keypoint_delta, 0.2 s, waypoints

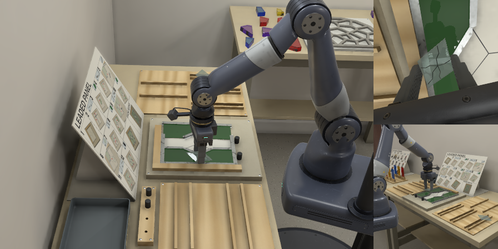R 75 933 1112, 0 100 1, -19 0 98, 47. Base. Camera 966, 2 60 80, 100 -4 0

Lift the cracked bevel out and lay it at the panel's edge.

R500501475493499502509500495 B500500500
